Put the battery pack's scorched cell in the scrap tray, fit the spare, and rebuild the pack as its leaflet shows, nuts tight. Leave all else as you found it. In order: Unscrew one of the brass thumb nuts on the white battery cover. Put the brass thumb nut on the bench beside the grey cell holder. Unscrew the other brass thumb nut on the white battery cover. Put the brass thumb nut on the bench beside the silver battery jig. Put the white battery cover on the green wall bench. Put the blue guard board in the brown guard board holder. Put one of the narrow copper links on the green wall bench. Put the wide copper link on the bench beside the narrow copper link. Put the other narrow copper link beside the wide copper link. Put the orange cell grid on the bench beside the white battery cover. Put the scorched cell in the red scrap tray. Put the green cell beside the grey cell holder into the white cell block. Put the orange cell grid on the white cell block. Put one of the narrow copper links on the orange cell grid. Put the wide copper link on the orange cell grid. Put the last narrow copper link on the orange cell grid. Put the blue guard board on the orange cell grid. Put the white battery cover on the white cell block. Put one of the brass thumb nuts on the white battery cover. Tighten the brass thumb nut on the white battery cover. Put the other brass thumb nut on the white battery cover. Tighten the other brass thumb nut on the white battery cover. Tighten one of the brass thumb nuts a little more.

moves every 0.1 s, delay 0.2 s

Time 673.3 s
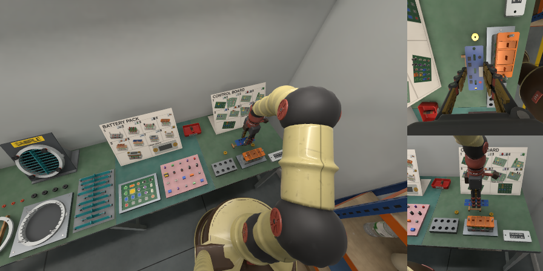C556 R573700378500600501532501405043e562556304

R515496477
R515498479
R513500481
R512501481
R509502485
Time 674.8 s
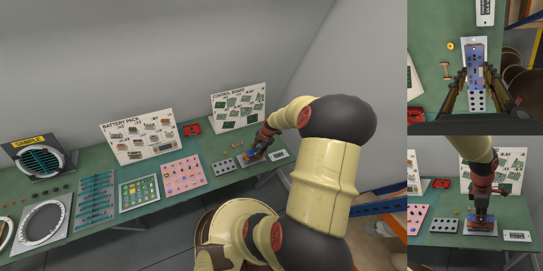C556 R585702362500600501531501405043e565554296

R500499499
R499499499
R499500499
R499501499
R500502499
R500502499
R500502499
R500503499
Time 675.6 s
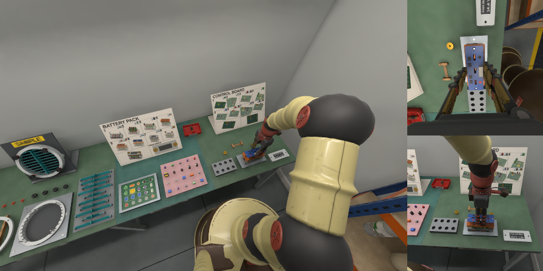C556 R585703362500600501531501405043e566554297

R500503499
R500503499
R499502499
hold
Re499506501
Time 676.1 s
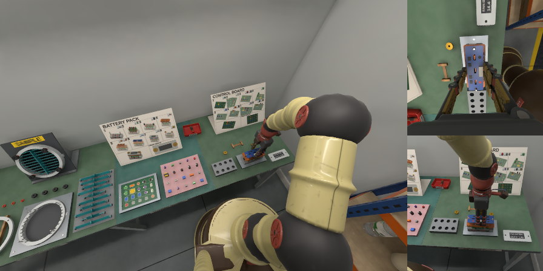C556 R585705362500600501531501405043e566555298

hold
hold
R500499499
hold
R500500498
hold
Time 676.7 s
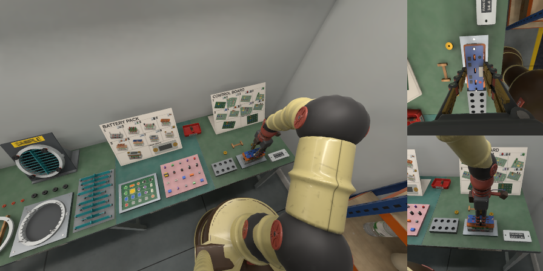C556 R584706362500600501531501405043e566556298

R500500498
R500501499
R500502499
R500502499
R500502499
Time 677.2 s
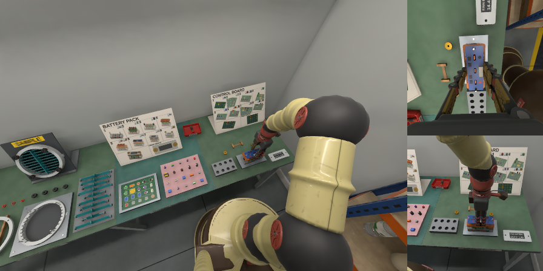C556 R585707362500600501531501405043e566556299

R500502499
hold
hold
hold
R499499499
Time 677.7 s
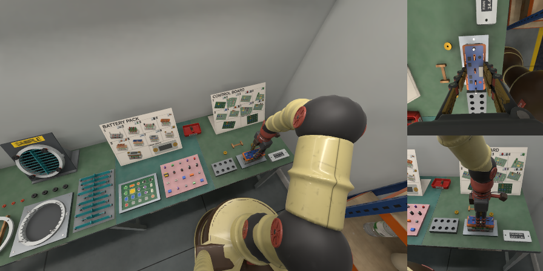C556 R585708362500600501531501405043e566557299

R499500499
hold
R500499499
hold
hold
R500499499500500500514
R500499499500500500510
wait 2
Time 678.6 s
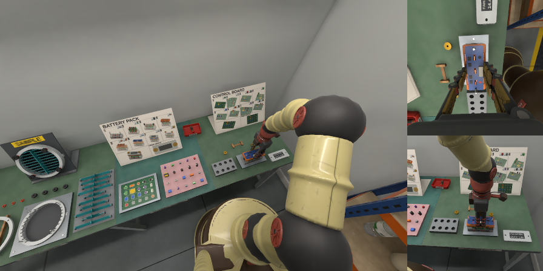C556 R584708362500600501531501405044e566557300

hold
hold
R500499499500500500497
hold
hold
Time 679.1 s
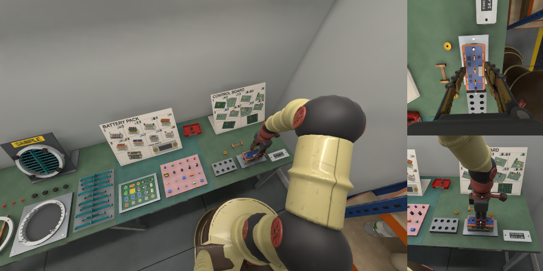C556 R585708362500600501531501405051e566557300

hold
hold
hold
R500499499500500500505
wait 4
R500498499500500500497
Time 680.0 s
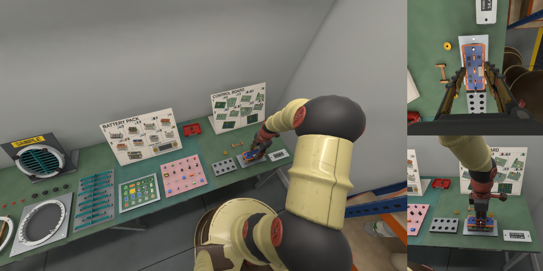C556 R585708362500600500531500405056e566557300

hold
hold
hold
hold
R499493499
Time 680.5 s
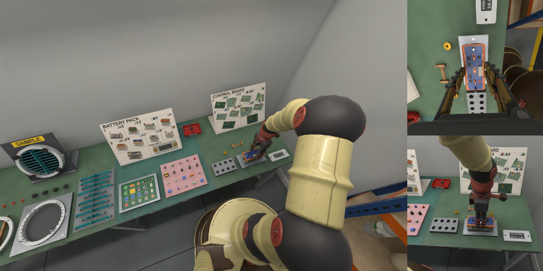C556 R585708361500600500531500405053e566557300

R499487499
R499483500
R500484499
R503484500
R509486500500500500519
R520490502
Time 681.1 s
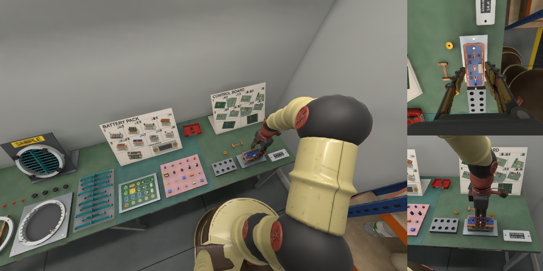C556 R584702362500600501531500405053e565554296

R531494503
R539497504
R541499504
R541502503
R541504503
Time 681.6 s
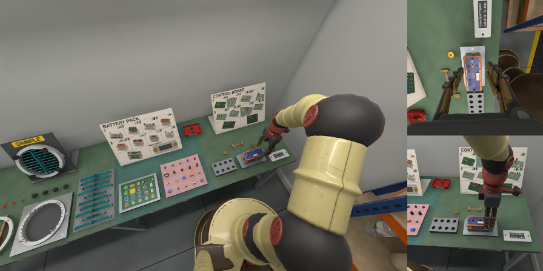C556 R598699364500600500531501405070e572555298

R542506503
R541507503
R539509503
R535511503
R528513503
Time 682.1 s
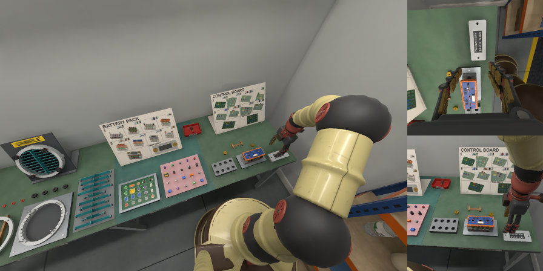C556 R619702366499600500531501405072e583560303

R521515502
R515517501
R511518500
R506518499
R502518499
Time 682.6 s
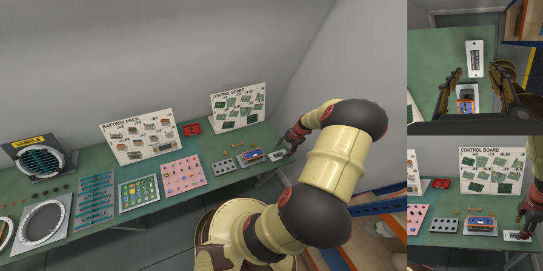C556 R631711367500600500531500405072e590568308

R500517499
R500514499
R500509499
R499504499
R498501498
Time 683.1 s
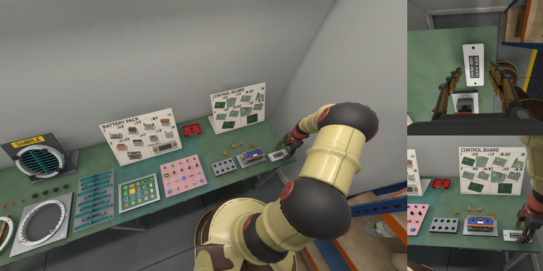C556 R633720367500600500531500405072e593573311

hold
hold
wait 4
R498498499
hold
hold
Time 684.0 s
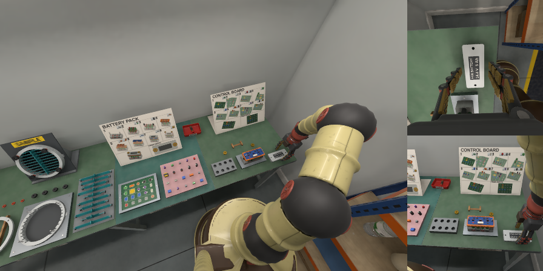C556 R632721367500600500531500405072e593573311

hold
R499501500
R498503500500499500503
R497505500
R498505500
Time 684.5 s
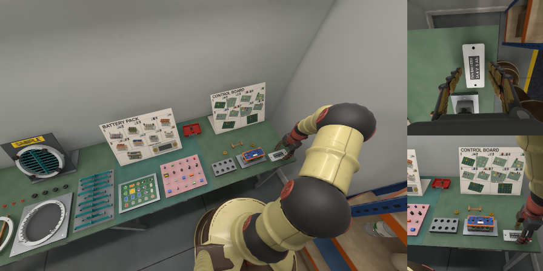C556 R632722367500600500532500405072e593574312

R499506500
R499505500501500500503
R499505500501500500497
R499504499
R499503499
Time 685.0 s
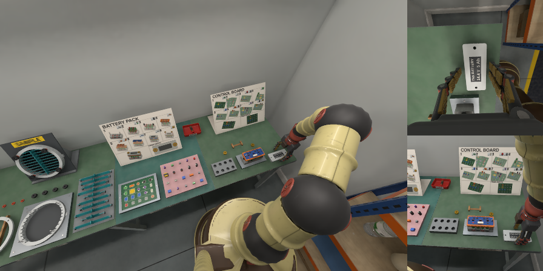C556 R631726368500600501532501405075e594576313

R500501499
R500499499
hold
hold
hold
hold
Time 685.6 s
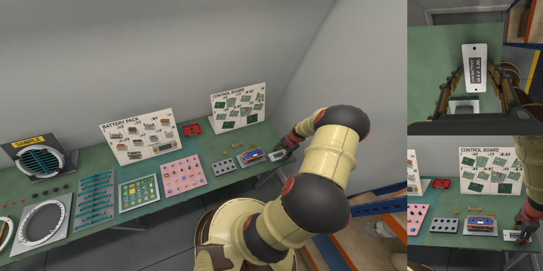C556 R632727368500600501532501405070e594577313

R499498499500500500479
hold
hold
hold
hold
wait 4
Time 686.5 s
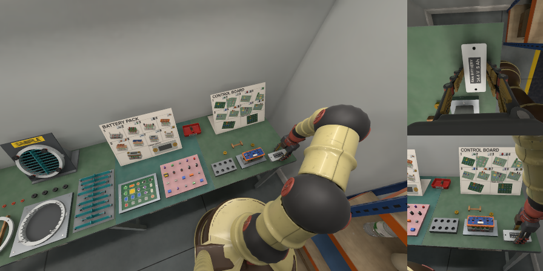C556 R632727368500600501532501405058e594577313

hold
hold
hold
R499497499
R499496499
R499494499
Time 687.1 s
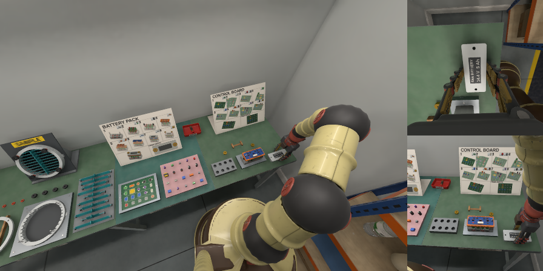C556 R632727367500600501532501405057e594577313

R499492499
R499488499
R499485499
R499482498
R499480499
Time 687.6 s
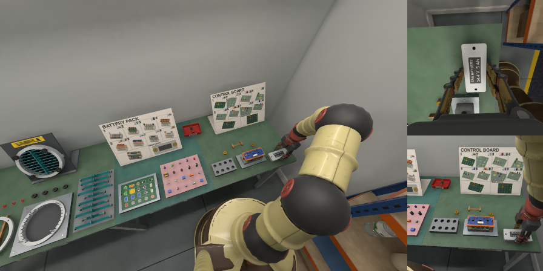C556 R631723367500600501532501405057e593574312

R499478499
R498476499
R496473498
R493470498
R489468497
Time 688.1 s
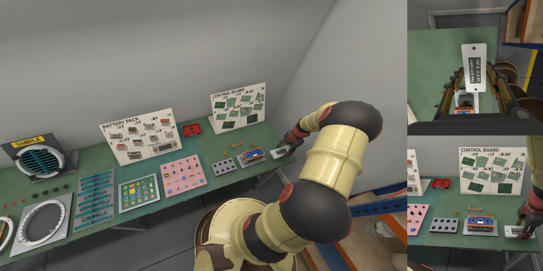C556 R631712367500600501532501405057e590567308

R485470497
R477475496
R470480497
R463485497
R460488496
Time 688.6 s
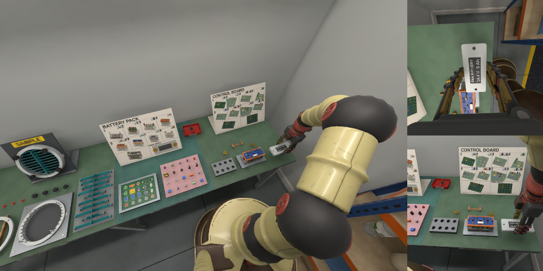C556 R622699366500600501532501405057e582558301

R459492494
R459494494
R459497494
R459498495
R462499494
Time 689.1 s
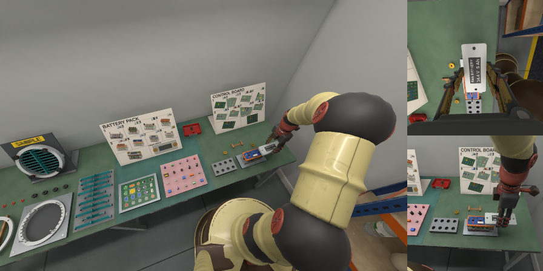C556 R602696364501600501532501405057e572553297

R467499494
R474500495
R481501496
R488502497
R492502498
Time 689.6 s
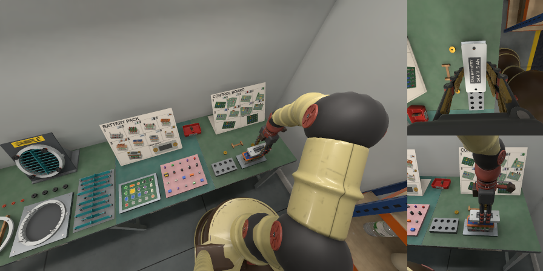C556 R587696362500600501532501405057e566551294

R495503499
R497504499
R498504499
R499503499
R499501499
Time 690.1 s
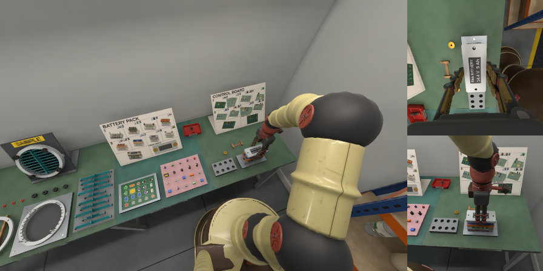C556 R584699362500600501532501405057e565552295

R500500499
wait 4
R499499499
R500500499
R500502499500501500500
R500502500
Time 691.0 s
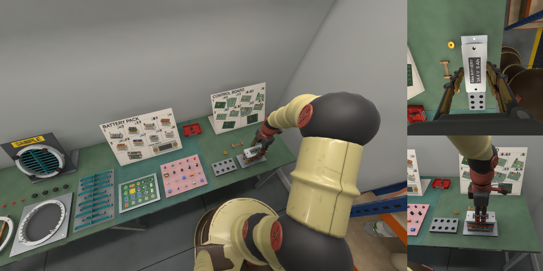C556 R584700362500600501532501405057e565552296

R500502499
R500502499
R500503498
R499502498
R499502498
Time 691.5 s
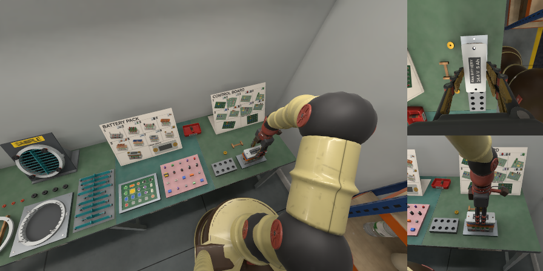C556 R584702362500600501531501405057e565553297

R499502499
R500502499
hold
hold
hold
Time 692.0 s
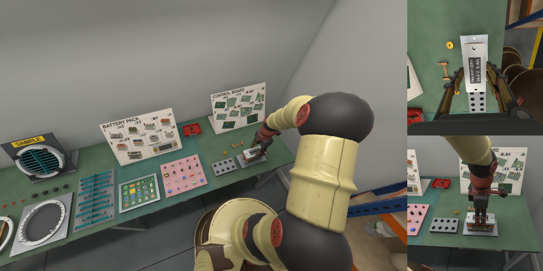C556 R584704362500600501531501405057e566554298

hold
R500499499
R500500499
R500501499
R500501499
R500500499
R500500499
R500500499
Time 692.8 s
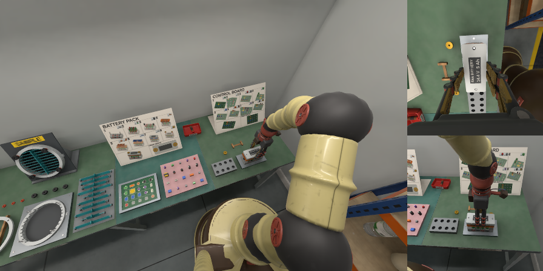C556 R584705362500600501531501405057e566554299

R500501499
R500501499
hold
hold
hold
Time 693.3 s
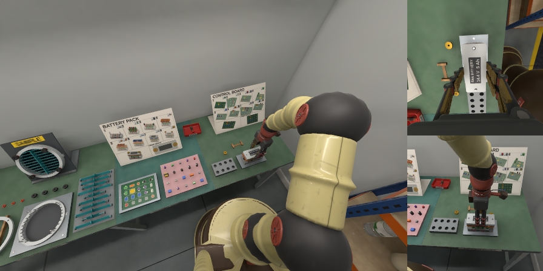C556 R584706362500600501531501405057e566555299

R500499499
R500501499
R500502499
R500502500
R500501500
R500501499
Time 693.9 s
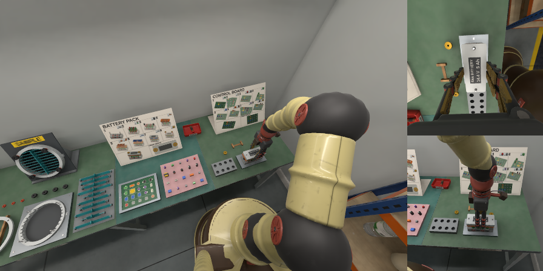C556 R584707362500600501531501405057e566556300

hold
hold
hold
R500500498500500500514
R500499498500500500511
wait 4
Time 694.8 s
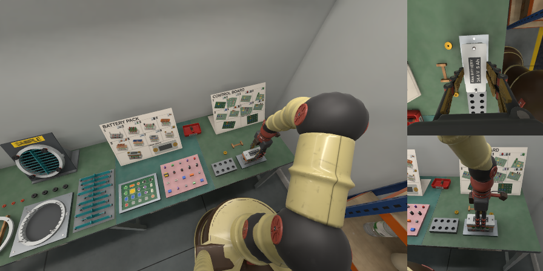C556 R584707362500600501531501405058e566556300

hold
R500491499
R500483500
R500479502500499500500
R500483504500497500477
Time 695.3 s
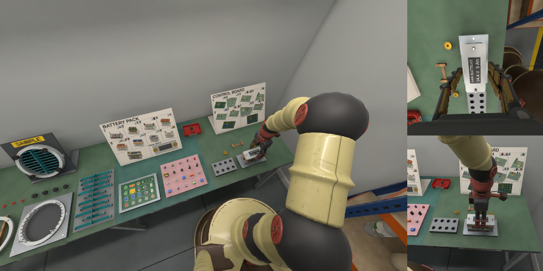C556 R584705361500600501531501405068e566554298

R503489510500493500500
R505494518500489500500
R507499523500486500500
R507501526500485500500
R507502526501484500500
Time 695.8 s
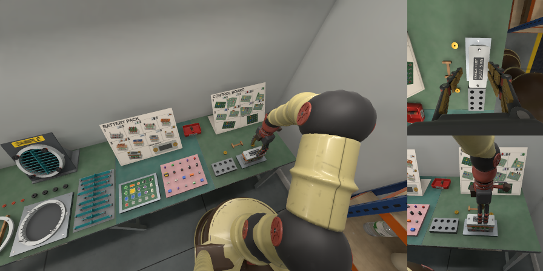C556 R586700367500600501542501409065e567554301

R506504525501483500484
R506510523501483500500
R507517522501483499500
R507522521501483499500
R506524518501485500500
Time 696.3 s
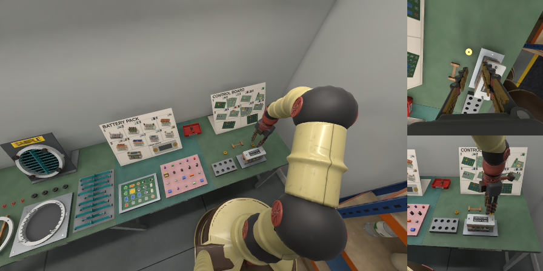C556 R589704380499600500566501425038e569561311

R504524513501490500500
R503522508501494500500
R500519503
R499515501
R499512499
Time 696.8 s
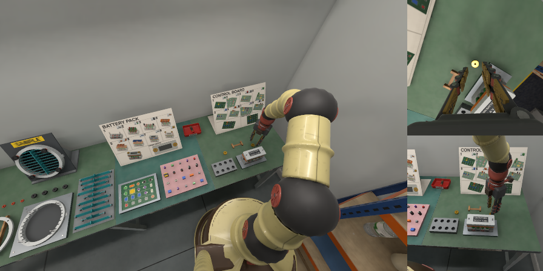C556 R592716387499600500580501440038e572570320

R500511498
R500507498
R500503499
R500500499
hold
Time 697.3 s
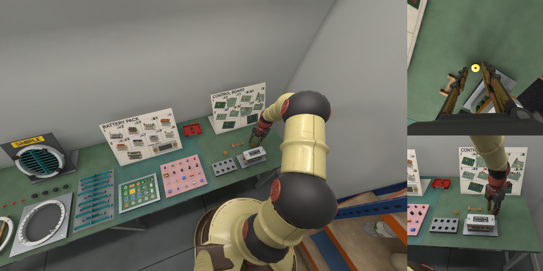C556 R592722387499600501580501440038e573573322

hold
hold
R500500499500500500503
R500503499500500500496
R500505499
R500506499
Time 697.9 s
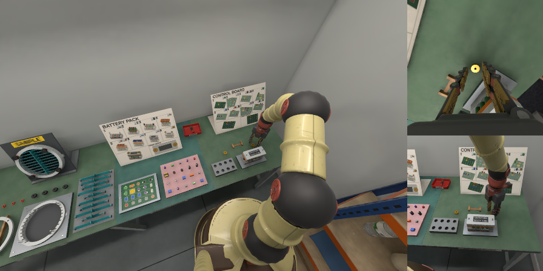C556 R592723387499600501580501440038e573574323

R500505499500500500506
R500504499
R500502499
R500501499
hold
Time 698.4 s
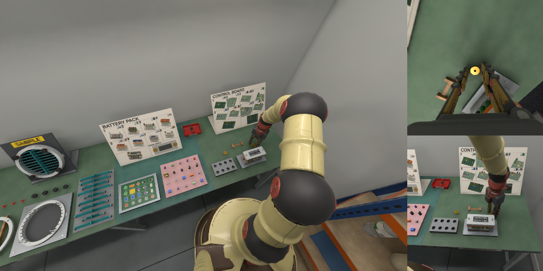C556 R592727387499600500580501440034e574576324

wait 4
R499499499500500500481
hold
Re497508495
hold
hold
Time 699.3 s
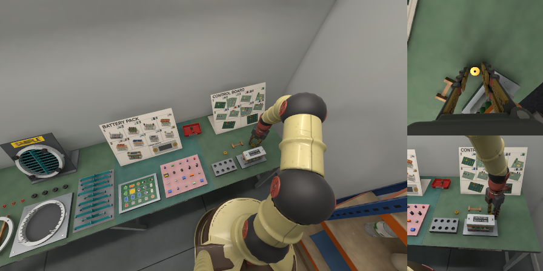C556 R592727387499600500580501440034e574577324

Re498504499
hold
hold
hold
hold
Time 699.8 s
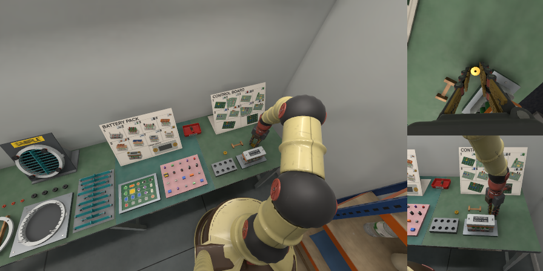C556 R592727387499600501580501440024e573578323

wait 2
R499496499
R499495499
R499492500
R499490499
R499484499
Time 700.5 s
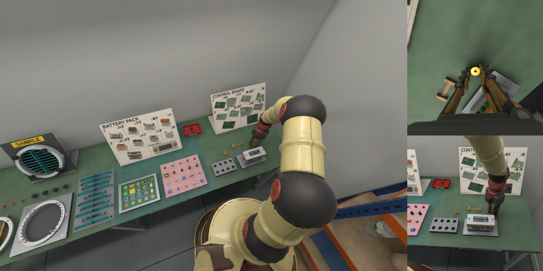C556 R592726387499600500580501440023e573577323

R499478498
R500472499
R501470497
R501469495
R501469492
